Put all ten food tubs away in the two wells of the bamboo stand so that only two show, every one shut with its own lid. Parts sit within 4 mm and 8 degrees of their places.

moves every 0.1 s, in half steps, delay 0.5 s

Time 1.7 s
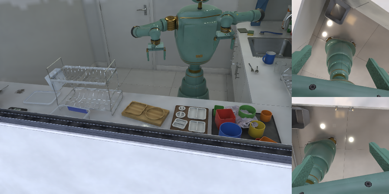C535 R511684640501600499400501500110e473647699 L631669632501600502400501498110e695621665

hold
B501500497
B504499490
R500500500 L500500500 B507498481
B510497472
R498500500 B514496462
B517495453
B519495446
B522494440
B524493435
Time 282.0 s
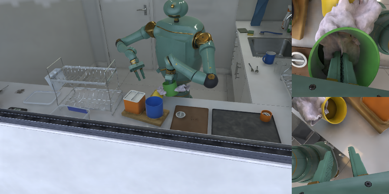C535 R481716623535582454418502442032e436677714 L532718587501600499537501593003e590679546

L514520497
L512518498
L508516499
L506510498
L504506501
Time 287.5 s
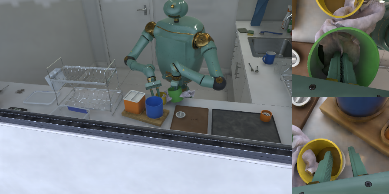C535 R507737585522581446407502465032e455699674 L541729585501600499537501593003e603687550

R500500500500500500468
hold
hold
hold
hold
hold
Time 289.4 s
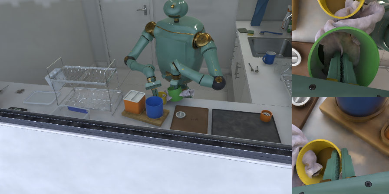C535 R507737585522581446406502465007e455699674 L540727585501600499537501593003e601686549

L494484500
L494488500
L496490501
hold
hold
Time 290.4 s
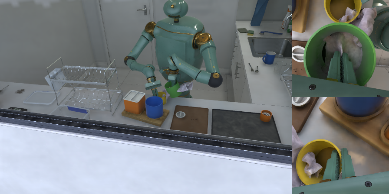C535 R507737585523581446406503465007e455699674 L536716585501600499537501593003e595677544

L496478501
L496480501
L498482501
L498486501
L498490501
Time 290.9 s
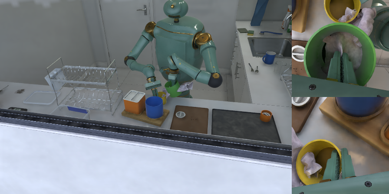C535 R507737585523581446406503465007e455699674 L537715585501600499537501593003e595677544

hold
hold
hold
hold
L500494500
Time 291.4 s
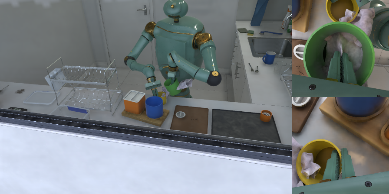C535 R507737585523581446406503465007e455699674 L536711585501600499537501593003e592673543

L498488501
L500484500
L500480500
L500482500
L500484500
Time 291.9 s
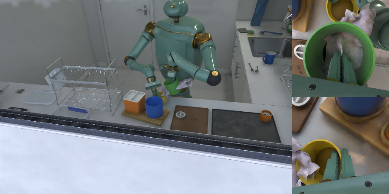C535 R507737585523581446406503465007e455699674 L535710585501600499537501593003e592673543

L500488500
L500492500
hold
hold
hold
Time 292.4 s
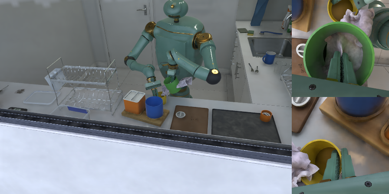C535 R507737585523581446406503465007e455699674 L535707585501600499537501593003e591669541

L501494502
L501488502
L501484502
L502482499
L502484499
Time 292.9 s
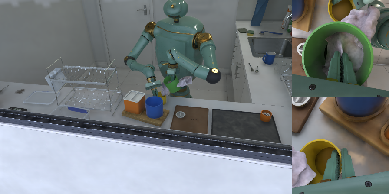C535 R507737585523581446406503465007e455699674 L535705585501600499537501593003e590668541

L500486500
L498490501
L500492500
L500496500
hold
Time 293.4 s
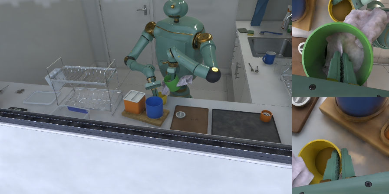C535 R507737585523581446406503465007e455699674 L535702585501600499537501593003e590665540

hold
L501498502
hold
hold
hold
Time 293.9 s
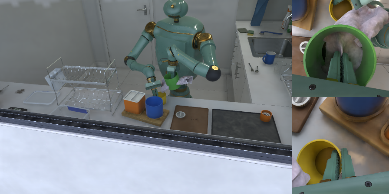C535 R507737585522581446406502465007e455699674 L535700585501600499537501593003e589663540

hold
hold
hold
hold
hold
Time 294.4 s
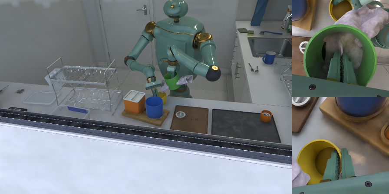C535 R507737585522581446406502465007e455699674 L535700585501600499537501593003e589663540

hold
hold
hold
L502494499
L504488501e502498499
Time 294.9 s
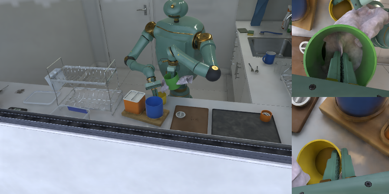C535 R507737585522581446406502465007e455699674 L535700585501600499537501593003e589663540

L508484499
L510484498
L508482499
L508482499
L508480499
L508482499
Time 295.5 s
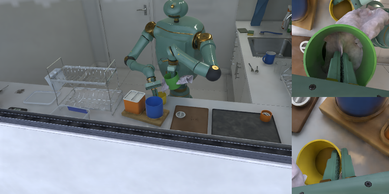C535 R507737585522581446406502465007e455699674 L536699585501600499537501593003e590663540

L508482499
L510484498
L508484497
L506488498
L502490499
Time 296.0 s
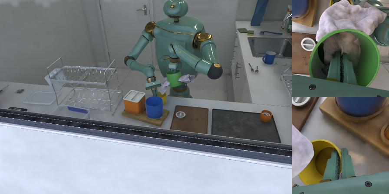C535 R507737585522581446406502465007e455699674 L538695584501600499537501593003e591659539

L503494501
L503496501
hold
hold
hold
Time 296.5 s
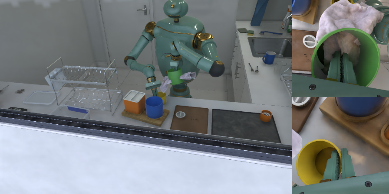C535 R507737585522581446406502465007e455699674 L540691583501600499537501593003e593655538

hold
hold
hold
hold
hold
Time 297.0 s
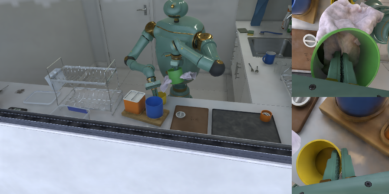C535 R507737585522581446406502465007e455699674 L540690583501600499537501593003e594654538

hold
hold
hold
hold
L502502499502506499500
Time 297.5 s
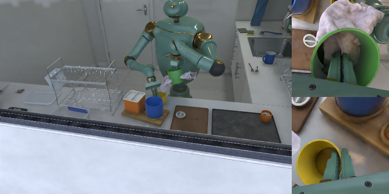C535 R507737585522581446406502465007e455699674 L540690583501600499537501593003e594654538

L506506498504510501500
L507512495506516500500e524512502
Re505506502 L509516495506522500500e525514504
L508516493507524502500
L508516493509524501500
L508516493508524499500
L511516494508524499500
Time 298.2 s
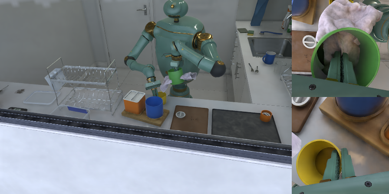C535 R507737585522581446406502465007e455699674 L541691583501600501542499591003e595656538

L511514494509522501500
L511516494509522501500
L511520494508524499500
L511524494508522499500
L509534497509520501500
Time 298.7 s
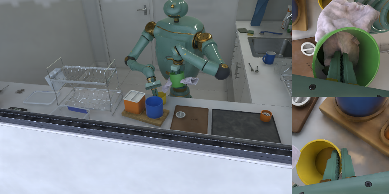C535 R507737585522581446406502465007e456699674 L543696581502600508561492579003e602661540

L510544498510518503500e525544521
L510550498510518503500
L508550499510518503500
L508546499509516501500
L508540499509514501500
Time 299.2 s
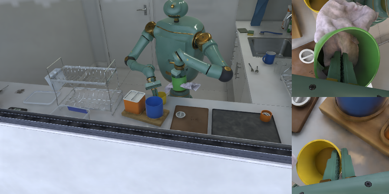C535 R507737585522581446407502465007e456699674 L546702580504599516576486564003e608667542

L506534500507512502500
L504528501505510502500
L504520501503508501500
L502510499503506501500
L502504499
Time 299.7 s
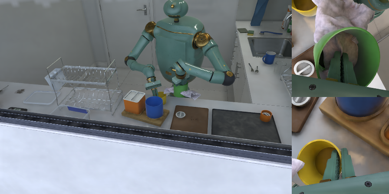C535 R507737585522581446407502465007e456699674 L548715579506597525585482549003e614678548

hold
hold
hold
R501500502500500500519
hold
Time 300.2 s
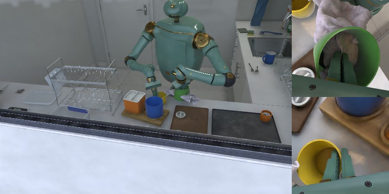C535 R507737585522581446406502465007e456699674 L549721579506596529589482542003e617682551

hold
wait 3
R500498500
hold
hold
hold
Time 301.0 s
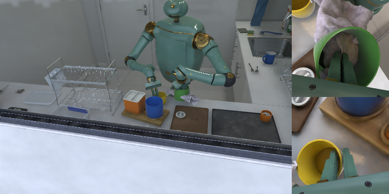C535 R507737585522581446406502465025e456699674 L549721579506596529589482542003e617682551

hold
R499494504
R497486510
R494480513
R493476515
R494472517
R495474517
R497480514
R497484510
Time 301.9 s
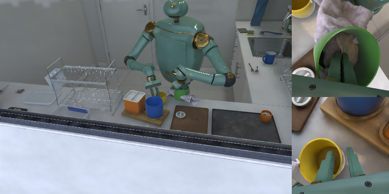C535 R507735587522581446407502465026e455699675 L549721579506596529589482542003e617682551

R498488507
R499492504
hold
hold
R501500502
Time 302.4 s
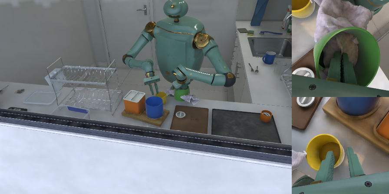C535 R505729591522581446406502465026e452696677 L549721579506596529589482542003e617682551

hold
hold
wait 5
L497500499499500504500
L496498495498500511500
L495498493494498517500e528514518
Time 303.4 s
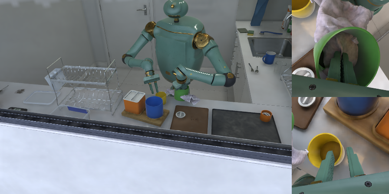C535 R505728591522581446406502465026e451696677 L549721579506596529589482542003e617682551

L493500492493496522500
L492500495494496525500
L493500492492498526500
L493500492492498524500
L493498492493496522500
